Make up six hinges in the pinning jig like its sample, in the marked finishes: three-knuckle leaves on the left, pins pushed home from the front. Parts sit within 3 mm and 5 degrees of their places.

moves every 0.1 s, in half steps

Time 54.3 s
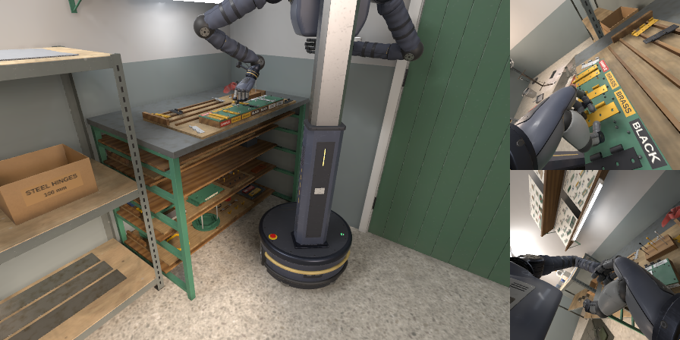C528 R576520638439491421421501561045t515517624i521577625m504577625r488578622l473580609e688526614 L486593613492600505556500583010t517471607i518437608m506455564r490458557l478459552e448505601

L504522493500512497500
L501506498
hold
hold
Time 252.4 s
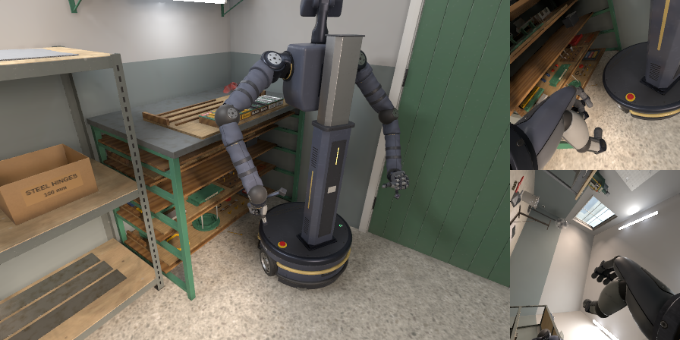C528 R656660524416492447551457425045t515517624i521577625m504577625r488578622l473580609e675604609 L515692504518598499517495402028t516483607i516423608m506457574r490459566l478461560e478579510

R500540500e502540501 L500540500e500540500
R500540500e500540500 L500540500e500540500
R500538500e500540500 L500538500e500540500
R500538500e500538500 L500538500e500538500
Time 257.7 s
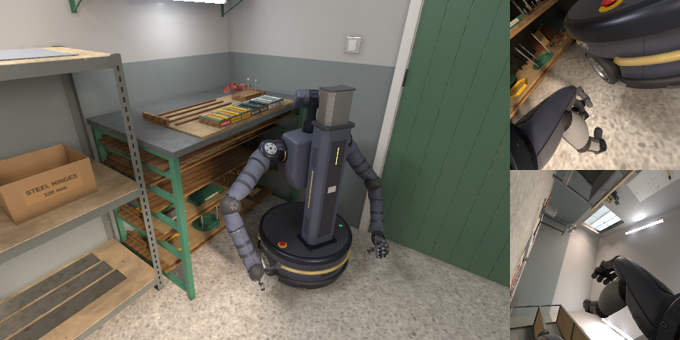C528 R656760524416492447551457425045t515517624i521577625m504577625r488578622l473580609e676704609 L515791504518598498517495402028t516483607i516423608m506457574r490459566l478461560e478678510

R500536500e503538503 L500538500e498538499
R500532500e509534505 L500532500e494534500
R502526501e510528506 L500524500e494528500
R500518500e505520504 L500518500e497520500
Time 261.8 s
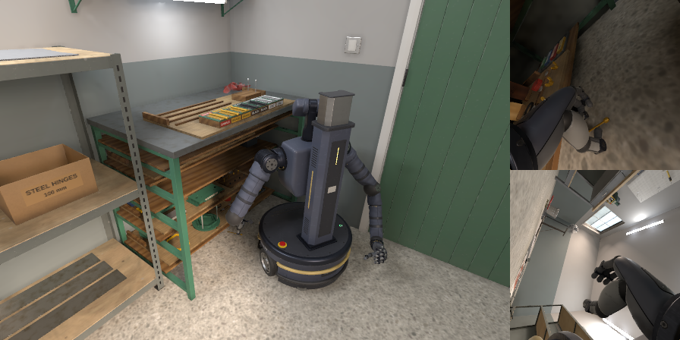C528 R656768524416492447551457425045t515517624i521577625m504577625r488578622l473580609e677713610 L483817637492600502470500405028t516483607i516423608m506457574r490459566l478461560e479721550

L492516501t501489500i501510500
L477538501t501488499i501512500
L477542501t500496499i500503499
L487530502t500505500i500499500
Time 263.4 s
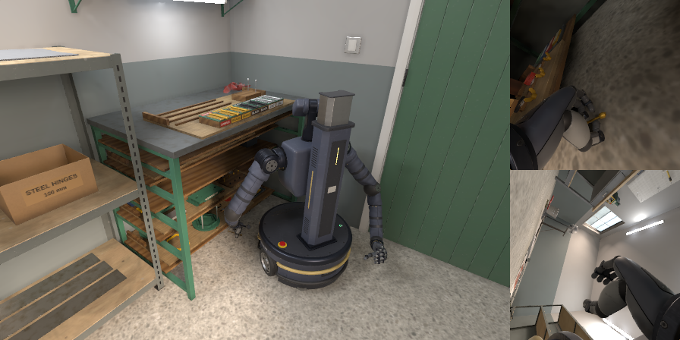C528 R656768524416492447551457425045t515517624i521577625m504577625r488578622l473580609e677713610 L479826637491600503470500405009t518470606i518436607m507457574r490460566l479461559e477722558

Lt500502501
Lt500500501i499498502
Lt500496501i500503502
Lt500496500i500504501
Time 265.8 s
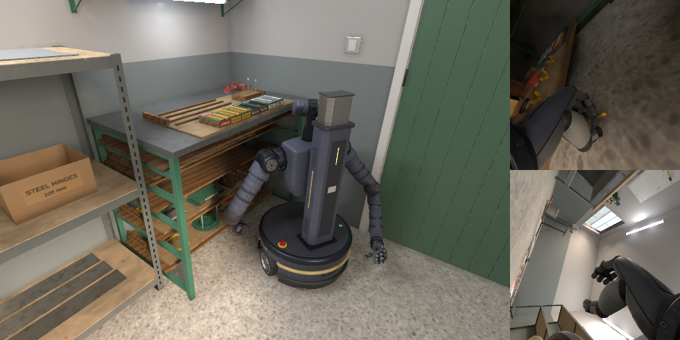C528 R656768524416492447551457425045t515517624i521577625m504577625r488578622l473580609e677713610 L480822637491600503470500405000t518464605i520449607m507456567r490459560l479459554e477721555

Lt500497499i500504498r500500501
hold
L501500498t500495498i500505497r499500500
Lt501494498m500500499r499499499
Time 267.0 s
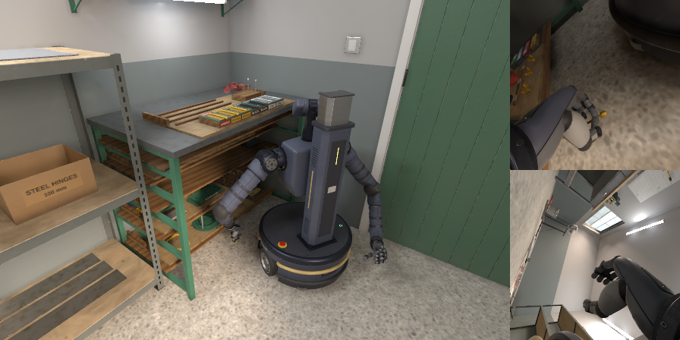C528 R656768524416492447551457425045t515517624i521577625m504577625r488578622l473580609e677713610 L476815607493598482451481415000t517463606i519449608m507455563r490457556l478458552e465707543

L476488388477522501500
L483490386482520503500
L491492383486518504500
L501496381489518506500
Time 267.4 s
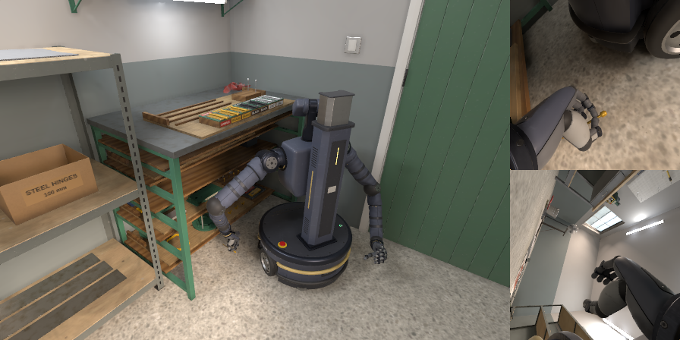C528 R656768524416492447551457425045t515517624i521577625m504577625r488578622l473580609e677713610 L473813581487595471440469426000t517463606i519449608m507455563r490457556l478458552e459695536

L511498382492516506500
L521498382493514505500
L529498385496512505500
L538498387499510502500
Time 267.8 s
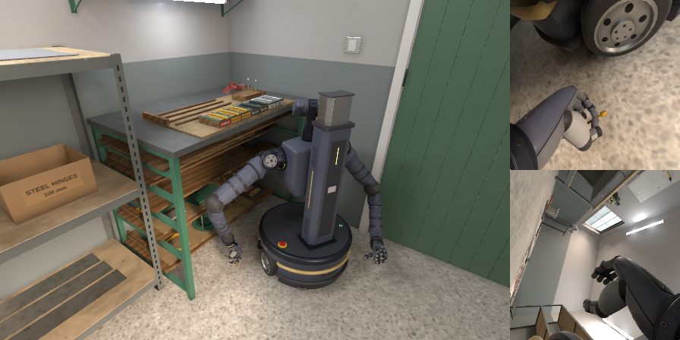C528 R656768524416492447551457425045t515517624i521577625m504577625r488578622l473580609e677713610 L478812555480593469434464434000t517463606i519449608m507455563r490457556l478458552e458686528

L544498389500508500500
L550496392501508498500
L557494393504508495500
L560494395504506493500
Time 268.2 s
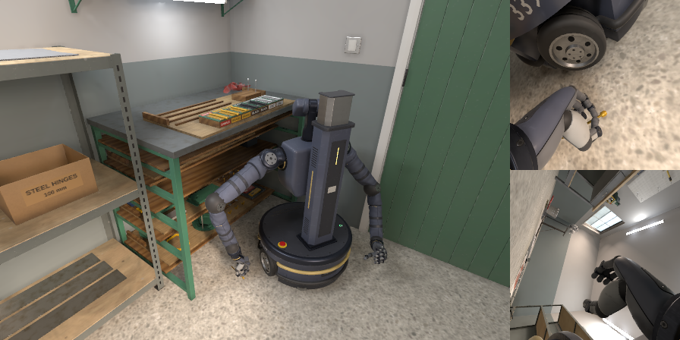C528 R656768524416492447551457425045t515517624i521577625m504577625r488578622l473580609e677713610 L490811531481594472429467437000t517463606i519449608m507455563r490457556l478458552e460682522

L563492401505506491500
L567490402505504488500
L572488403506504487500
L572488409508504485500
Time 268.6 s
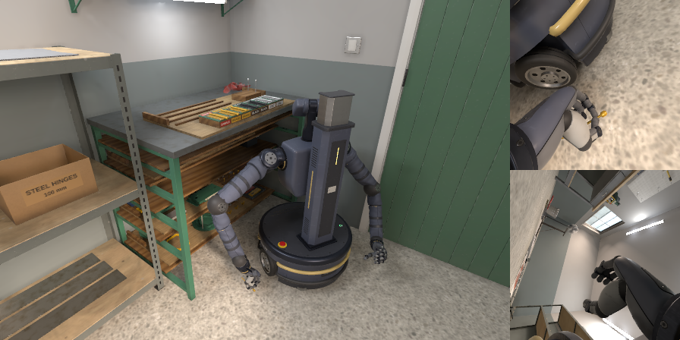C528 R656768524416492447551457425045t515517624i521577625m504577625r488578622l473580609e677713610 L505809509489597478425477438000t517463606i519449608m507455563r490457556l478458552e463683520

L571486413507504483500
L568486419506504481500
L558488431505502486500
L545492449504502490500e524522491
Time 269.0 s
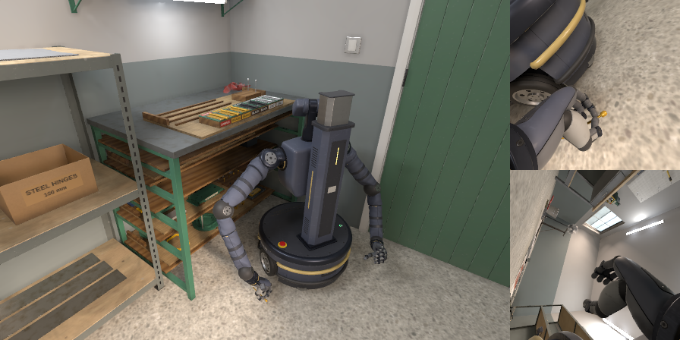C528 R656768524416492447551457425045t515517624i521577625m504577625r488578622l473580609e677713610 L520806493500598482421489439000t517463607i519449608m507455563r490457556l478458552e469688516

L526494470501502493500
L508498491
hold
L500500500500500500500
L500500500
hold
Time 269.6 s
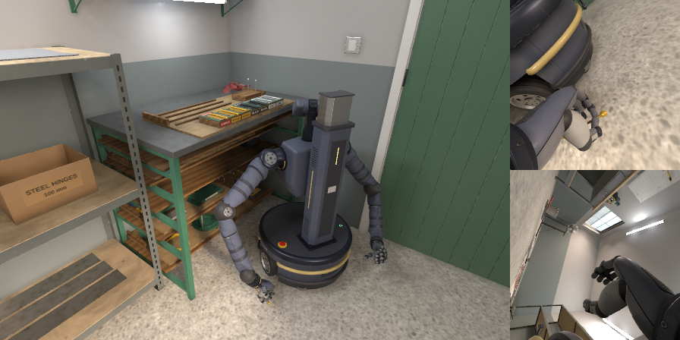C528 R656768524416492447551457425045t515517624i521577625m504577625r488578622l473580609e677713610 L522805490502598483421491440000t517463607i519449608m507455563r490457556l478458552e471689516

R500498500 L500498500
R500492500e500492500 L500494500e500494500
R500486500e498486499 L500486500e501486498
R500480500e498480499 L500480500e501480498
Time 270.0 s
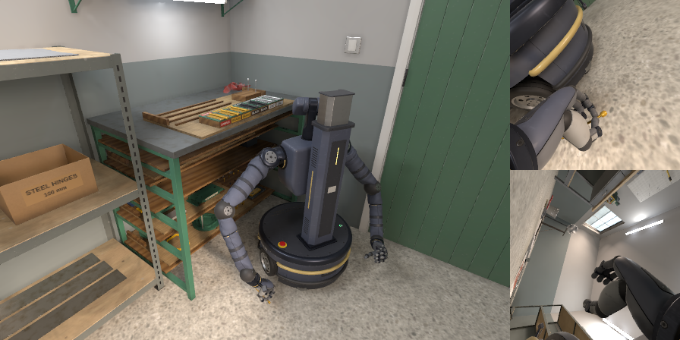C528 R656766524416492447551457425045t515517624i521577625m504577625r488578622l473580609e677711610 L522803490502598483421491440000t517463607i519449608m507455563r490457556l478458552e471688516

R500474500e498474499 L500474500t503492496i502509493l501500499e500474500
R500468500e500468500 L499468502e500468500
R500462500e502462501 L499462502e500462500
R500456500e503458503 L500456500e497458500
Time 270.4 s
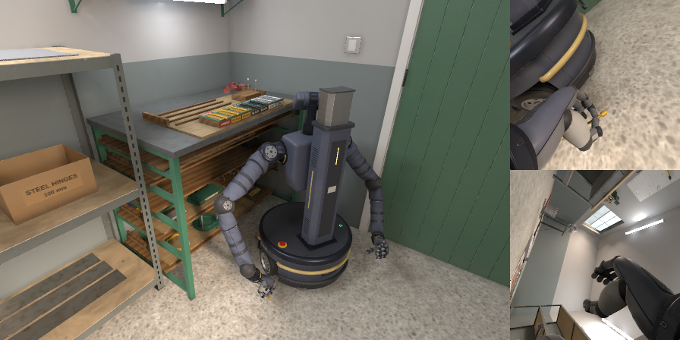C528 R656758524416492447551457425045t515517624i521577625m504577625r488578622l473580609e677704610 L522795491502598483421491440000t518463607i519449608m507455563r490457556l478458551e471681516

R500450500e506454505 L500450500e496454499
R500452500e506454505 L500452500e496454499
R502458501e502458501 L500458500e500460500
R500460500e498460499 L500460500e501460498
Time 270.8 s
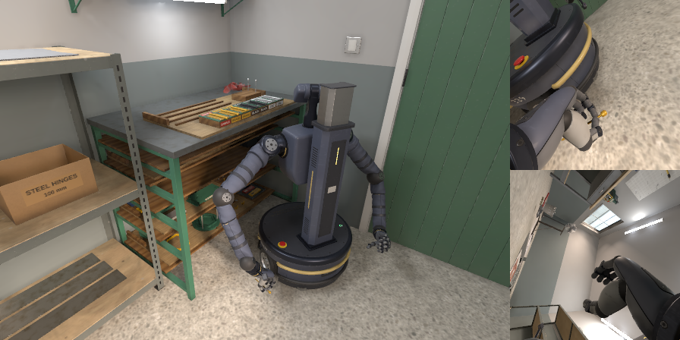C528 R656748524416493447551457425045t515517624i521577625m504577625r488578622l473580609e678694611 L522785491502598483421491440000t518463607i519449608m507455563r490457556l478458551e470670516

R499460502e498460499 L500460500e501460498
R500458500e500458500 L501456498e500458500
R500456500e500458500 L500456500e500458500
R500458500e500458500 L500458500e500458500
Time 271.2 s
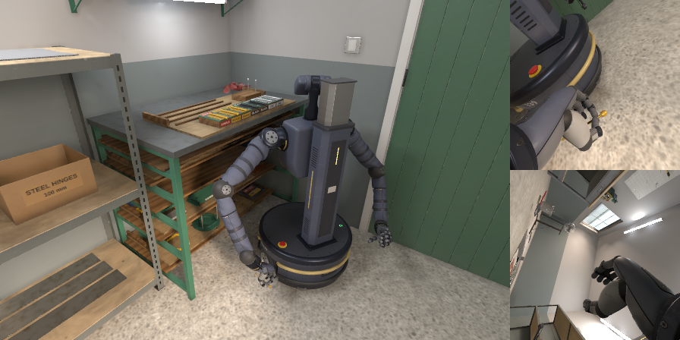C528 R656738524416492447551457425045t515517624i521577625m504577625r488578622l473580609e678685611 L522776491502598483421491440000t518463607i519449608m507455563r490457556l478458551e470661516

R500462500e498460499 L500462500e503462500
R500460500e498460499 L500460500e501460498
R500456500e502458501 L500456500e500458500
R500458500e500458500 L500456500e500458500
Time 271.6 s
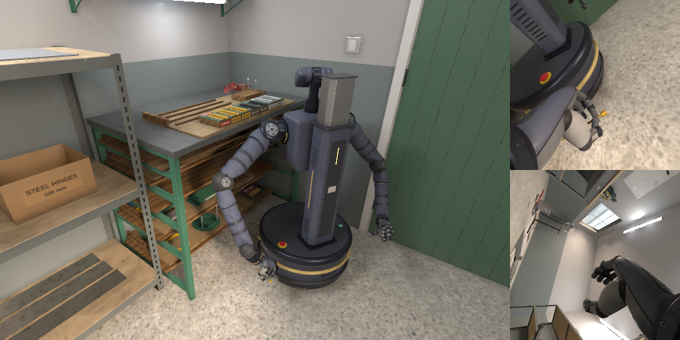C528 R656729524416492447551457425045t515517624i521577625m504577625r488578622l473580609e679675611 L522766490502598483421491440000t518463607i519449608m507455563r490457556l478458551e470652516

R500458500e500458500 L502458501e500458500
R500458500e500458500 L500460500e500460500
R500460500e498460499 L500460500e502462501
R500458500e498458499 L500458500e500458500
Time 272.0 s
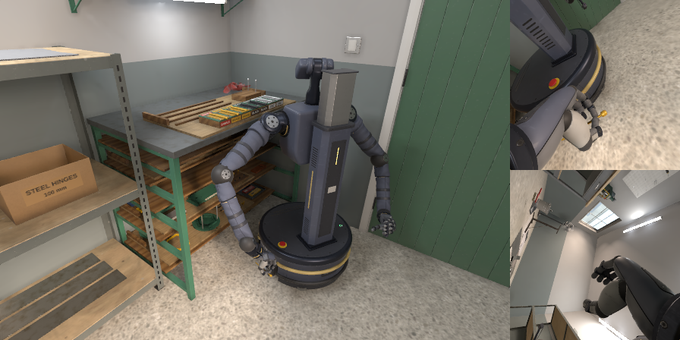C528 R656720524416492447551457425045t515517624i521577625m504577625r488578622l473580609e678666611 L522757491502598483421491440000t518463607i519449608m507455563r490457556l478458551e470643516

R500456500e502456501 L500454500e500456500
R500458500e500458500 L500456500e500458500
R500460500e498460499 L500460500e503460500
R500458500e500458500 L500460500e501460498
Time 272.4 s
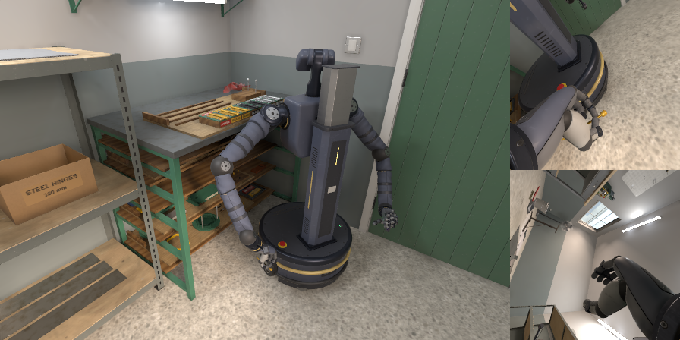C528 R656710524416492447551457425045t515517624i521577625m504577625r488578622l473580609e678657611 L522748491502598483421491440000t518463607i519449608m507455563r490457556l478458551e470633516

R500460500e500460500 L500460500e501460498
R500462500e498462499 L500460500e500462500
R500460500e500460500 L500458500t502492496i502510492e500460500
R500460500e500460500 L500460500e500460500
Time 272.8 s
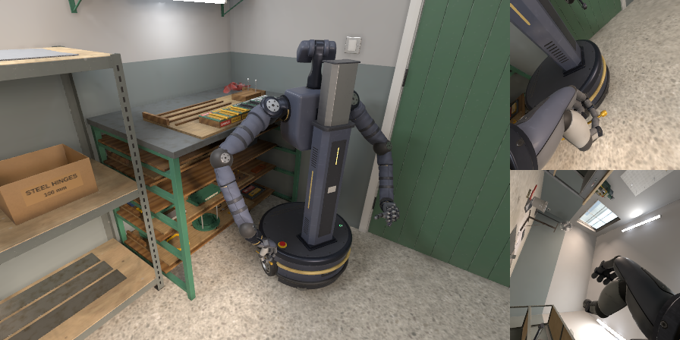C528 R656701524416492447551457425045t515517624i521577625m504577625r488578622l473580609e678648611 L522739491502598483421491440000t518463607i520449608m507455563r490457556l478458551e470624516

R500458500e500460500 L500460500e500462500
R500458500e500458500 L500458500e500460500
R500458500e500458500 L500458500e501458498
R500460500e498460499 L500460500e501460498
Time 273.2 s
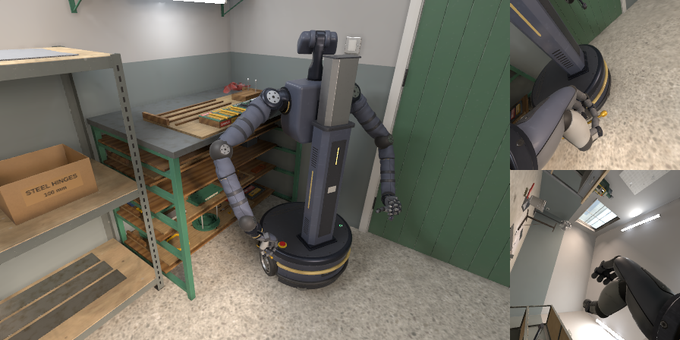C528 R656692524416492447551457425045t515517624i521577625m504577625r488578622l473580609e678639611 L522730491502598483421491440000t518463606i520449608m507455563r490457556l478458551e470615516

R500458500e500460500 L500458500e500460500
R500458500e502458501 L500458500e500458500
R500462500e498460499 L500460500e500462500
R500460500e498460499 L500460500e500462500
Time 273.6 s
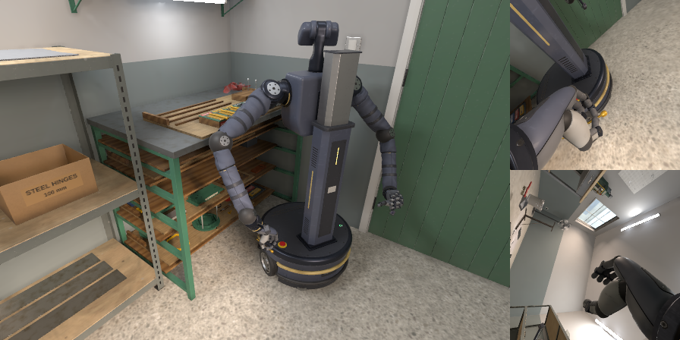C528 R656683524416493447551457425045t515517624i521577625m504577625r488578622l473580609e678630611 L522720491502598483421491440000t518463606i520449608m507455563r490457556l478458551e470606516

R500458500e500458500 L500460500e500460500
R500458500e500458500 L500458500e501460498
R500460500e500460500 L502458501e501460498
R500462500e498462499 L500462500e500462500
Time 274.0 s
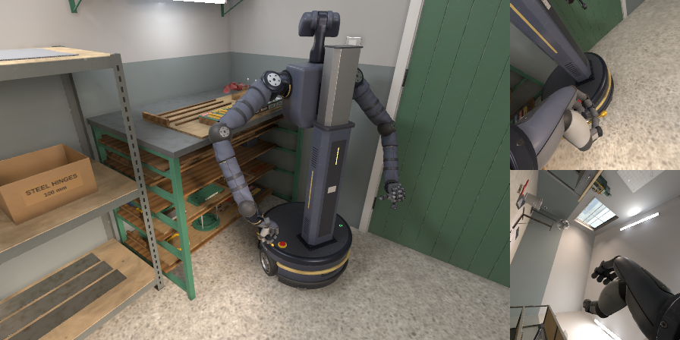C528 R656674524416493447551457425045t515517624i521577625m504577625r488578622l473580609e678620611 L522711491502598483421491440000t518463606i520449608m507455563r490457556l478458551e470597516

R500468500e495466496 L500468500e504468501
R500474500e490470494 L500474500e507472501
R499480502e493478496 L500480500e504478501
R500486500e498486499 L499486502e502486501
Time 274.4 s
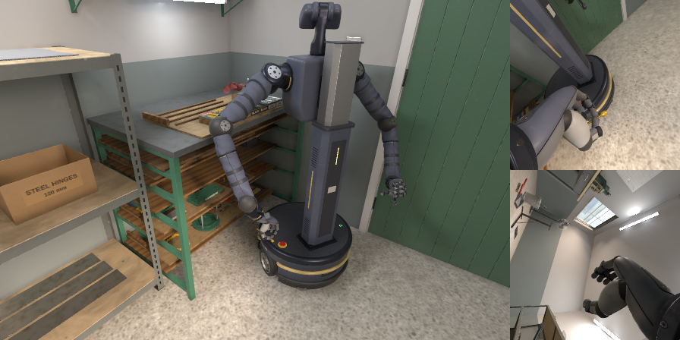C528 R655669524416492447551457425045t515517624i521577625m504577625r488578622l473580609e677614610 L522706491502598483421491440000t518463606i520449608m507455563r490457556l478458551e471590516

R500492500e502492501 L499492502
L500496500
hold
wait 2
L500498500
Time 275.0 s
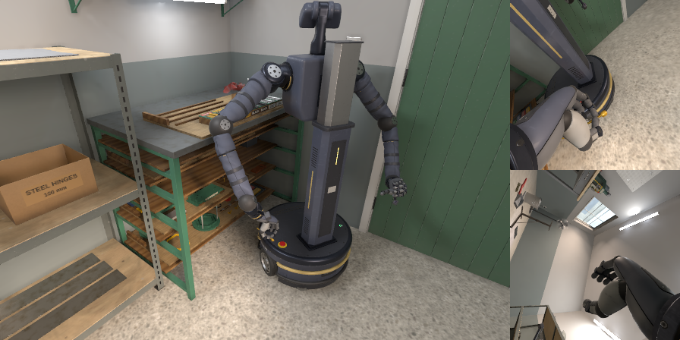C528 R656668524416492447551457425045t515517624i521577625m504577625r488578622l473580609e677613610 L522706491502598483421491440000t518463606i520449608m507455563r490457556l478458551e471590516

R500494500 L500494500
R500488500e500488500 L500486500e500488500
R500480500e497478497 L498478499e502480501
R500472500e498472499 L498472499e503474500
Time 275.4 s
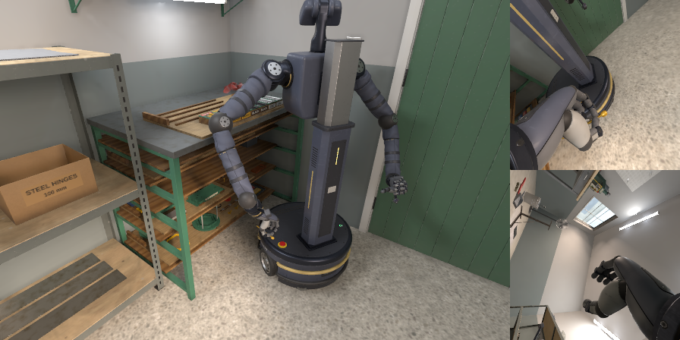C528 R656665524416492447551457425045t515517624i521577625m504577625r488578622l473580609e677610610 L522702490502598483421491440000t518463606i520449608m507455563r490457556l478458551e471587516

R500466500e500466500 L500468500e501468498
R500458500e503460503 L502458501e500460500
R500452500e507454504 L502452501e497454500
R500448500e510452506 L500448500e496452499
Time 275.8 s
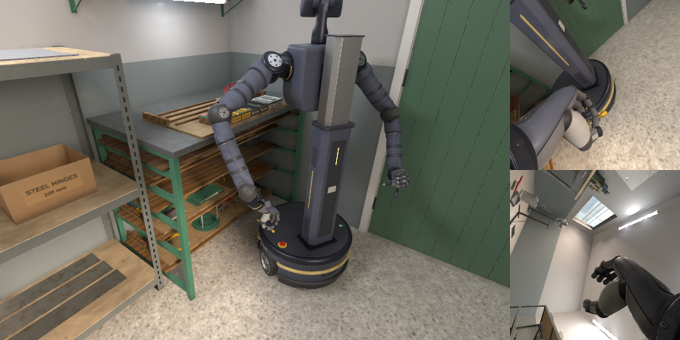C528 R655655524416492447551457425045t515517624i521577625m504577625r488578622l473580609e678602611 L522692491502598483421491440000t518463606i520449608m507455563r490457556l478458551e470578516

R502454501e505456504 L498454499e498456499
R500458500e500458500 L500458500e500458500
R500460500e498460499 L502460501e501460498
R500460500e500460500 L500458500e500460500
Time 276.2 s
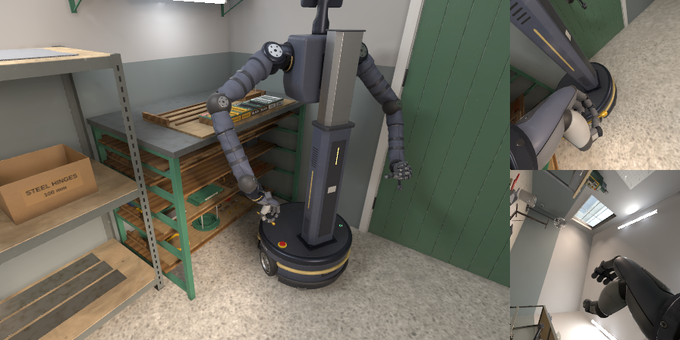C528 R656645524416492447551457425045t515517624i521577625m504577625r488578622l473580609e679592611 L522683491502598483421491440000t518463606i520449608m507455563r490457556l478458551e470568516

R500462500e498462499 L500462500e502462501
R500460500e498460499 L500460500e500462500
R500458500e502458501 L500458500e500458500
R500460500e500460500 L500458500e500460500
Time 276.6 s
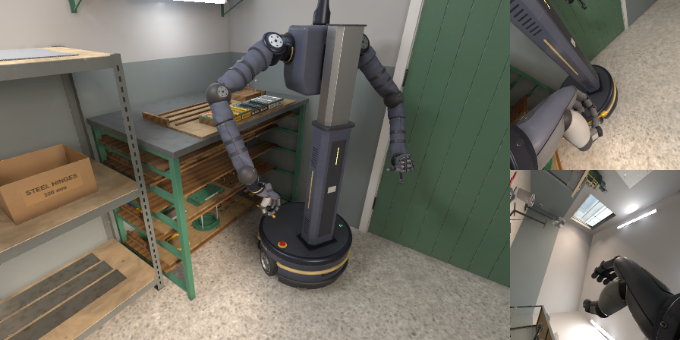C528 R656636524416493447551457425045t515517624i521577625m504577625r488578622l473580609e679583611 L522674491502598483421491440000t518463606i520449608m507455563r490457556l478458551e470559516

R500462500e498462499 L500462500e503462500
R500458500e500460500 L500460500e501460498
R500458500e500458500 L500458500e500460500
R500458500e500458500 L500456500e500458500
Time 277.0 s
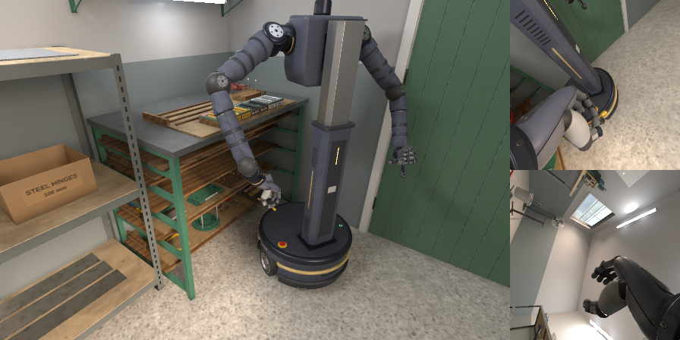C528 R656627524416493447551457425045t515517624i521577625m504577625r488578622l473580609e678574611 L522665491502598483421491440000t518463606i520449608m507455563r490457556l478458551e470550516

R499460502e498460499 L500460500e501460498
R499458502e500458500 L500458500e500460500
R500456500e502458501 L500456500e500458500
R501460498e498460499 L500460500e501460498
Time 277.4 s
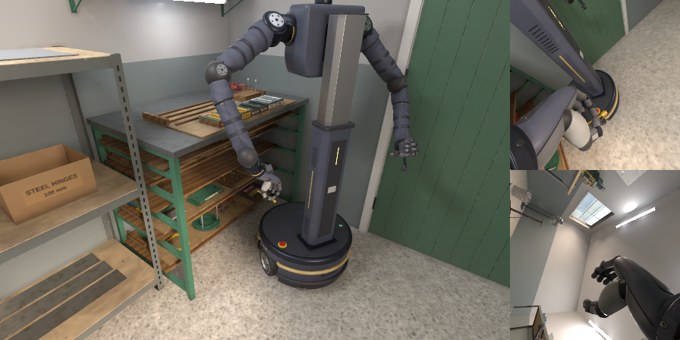C528 R656618524416492447551457425045t515517624i521577625m504577625r488578622l473580609e679564611 L522655490502598483421491440000t518463606i520449608m507455563r490457556l478458551e470541516

R500460500e498460499 L500460500e501462498
R500458500e500458500 L500458500e500460500
R502458501e500458500 L500458500e500460500
R500458500e500458500 L499458502e500458500
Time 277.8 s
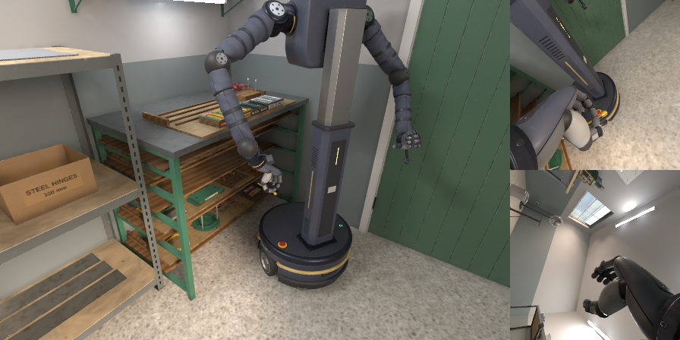C528 R656609524416492447551457425045t515517624i521577625m504577625r488578622l473580609e678555611 L522646491502598483421491440000t518463606i520449608m507455563r490457556l478458551e470531516

R500458500e500458500 L500456500e500458500
R500458500e500458500 L500458500e500458500
R500458500e500458500 L500458500e501460498
R500458500e500460500 L500460500e501460498
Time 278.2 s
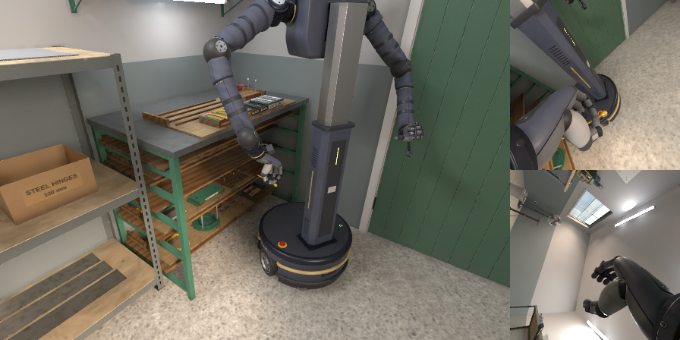C528 R656599524416492447551457425045t515517624i521577625m504577625r488578622l473580609e678546611 L522637490502598483421491440000t518463606i520449608m507455563r490457556l478458551e470522516

R500460500e498460499 L500460500e501462498
R500462500e497462497 L500462500e502462501
R500466500e494464495 L500466500e504466501
R500474500e491472492 L502474501e506472500
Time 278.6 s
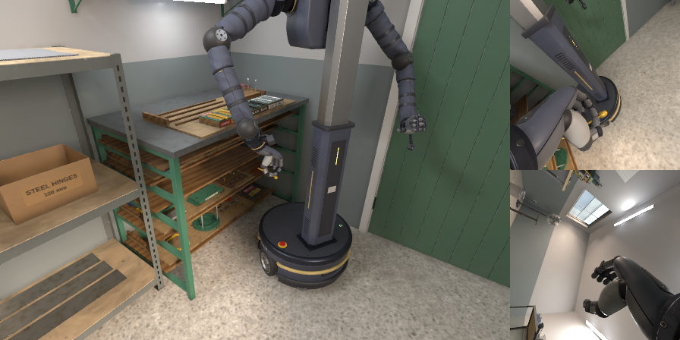C528 R656591524416492447551457425045t515517624i521577625m504577625r488578622l473580609e678537611 L522629491502598483421491440000t518463606i520449608m507455563r490457556l478458551e471514516

R500482500e495480496 L500482500e503482500
R499490502e500490500 L500488500e500490500
hold
R500498500 L500498500
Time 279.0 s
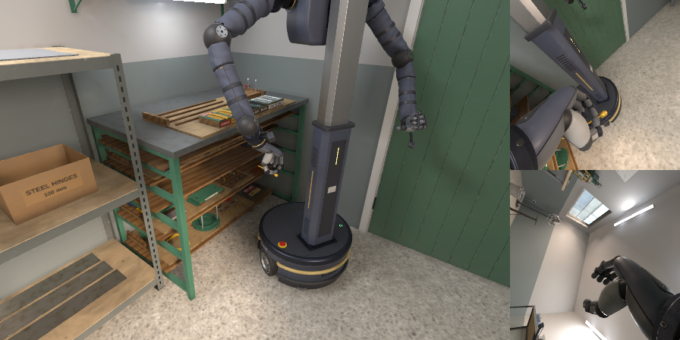C528 R656590524416492447551457425045t515517624i521577625m504577625r488578622l473580609e677535610 L522627491502598483421491440000t518463606i520449608m507455563r490457556l478458551e471511516

hold
hold
R494510522502498510500 L498490527500502494500
R488524548507494522500 L495480557496504489500
R476536572511492533500 L493470581493506483500
